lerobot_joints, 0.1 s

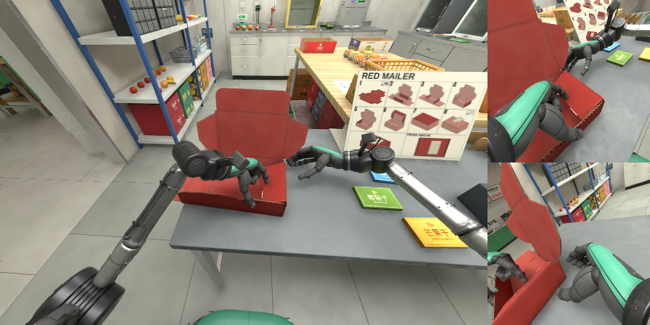R joints 46 48 -37 84 117 -54 1, 558 -134 52, -31 83 -46, 94 35 -1, 60, tips 15 9 124, 21 84 125, 4 84 125, -12 85 121, -28 86 110. L joints 32 19 -28 122 43 -82 29, 451 -14 66, -19 -43 -88, -90 44 -2, 50, tips 16 -2 124, 15 -90 126, 6 -44 73, -10 -40 65, -21 -40 58. Torso joints 175. Base. Head 4 32. Camera 181 6 441, 71 6 -70, 7 -100 -1
{"right_j1.pos": 45.6, "right_j2.pos": 47.6, "right_j3.pos": -37.0, "right_j4.pos": 84.4, "right_j5.pos": 117.5, "right_j6.pos": -54.3, "right_j7.pos": 0.5, "right_grip.pos": 62, "right_thumb_x.pos": 15.0, "right_thumb_y.pos": 9.1, "right_thumb_z.pos": 124.5, "right_index_x.pos": 21.0, "right_index_y.pos": 83.8, "right_index_z.pos": 125.3, "right_middle_x.pos": 3.6, "right_middle_y.pos": 84.3, "right_middle_z.pos": 125.1, "right_ring_x.pos": -12.2, "right_ring_y.pos": 85.0, "right_ring_z.pos": 121.5, "right_little_x.pos": -28.0, "right_little_y.pos": 86.5, "right_little_z.pos": 109.5, "left_j1.pos": 31.9, "left_j2.pos": 19.5, "left_j3.pos": -27.6, "left_j4.pos": 122.4, "left_j5.pos": 43.3, "left_j6.pos": -82.2, "left_j7.pos": 29.4, "left_grip.pos": 52, "left_thumb_x.pos": 15.6, "left_thumb_y.pos": -1.8, "left_thumb_z.pos": 124.4, "left_index_x.pos": 15.3, "left_index_y.pos": -89.7, "left_index_z.pos": 125.7, "left_middle_x.pos": 6.4, "left_middle_y.pos": -43.5, "left_middle_z.pos": 72.6, "left_ring_x.pos": -9.7, "left_ring_y.pos": -40.0, "left_ring_z.pos": 65.1, "left_little_x.pos": -20.9, "left_little_y.pos": -39.7, "left_little_z.pos": 58.2, "t1.pos": 174.9, "forward.pos": 0.0, "left.pos": 0.0, "turn_left.pos": 0.0, "pan.pos": 3.9, "tilt.pos": 32.4}

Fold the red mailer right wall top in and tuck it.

{"right_j1.pos": 45.4, "right_j2.pos": 47.7, "right_j3.pos": -37.2, "right_j4.pos": 85.1, "right_j5.pos": 117.1, "right_j6.pos": -53.4, "right_j7.pos": 1.3, "right_grip.pos": 63, "right_thumb_x.pos": 14.8, "right_thumb_y.pos": 9.2, "right_thumb_z.pos": 124.5, "right_index_x.pos": 20.9, "right_index_y.pos": 84.0, "right_index_z.pos": 125.3, "right_middle_x.pos": 3.6, "right_middle_y.pos": 84.3, "right_middle_z.pos": 125.1, "right_ring_x.pos": -12.2, "right_ring_y.pos": 85.2, "right_ring_z.pos": 121.5, "right_little_x.pos": -27.9, "right_little_y.pos": 86.5, "right_little_z.pos": 109.5, "left_j1.pos": 31.4, "left_j2.pos": 19.3, "left_j3.pos": -28.3, "left_j4.pos": 122.7, "left_j5.pos": 41.4, "left_j6.pos": -82.3, "left_j7.pos": 31.0, "left_grip.pos": 50, "left_thumb_x.pos": 14.6, "left_thumb_y.pos": -3.1, "left_thumb_z.pos": 124.5, "left_index_x.pos": 14.6, "left_index_y.pos": -89.5, "left_index_z.pos": 125.7, "left_middle_x.pos": 6.4, "left_middle_y.pos": -43.6, "left_middle_z.pos": 72.0, "left_ring_x.pos": -9.7, "left_ring_y.pos": -40.1, "left_ring_z.pos": 65.3, "left_little_x.pos": -21.5, "left_little_y.pos": -39.7, "left_little_z.pos": 57.6, "t1.pos": 174.6, "forward.pos": 0.0, "left.pos": 0.0, "turn_left.pos": 0.0, "pan.pos": 3.9, "tilt.pos": 32.5}
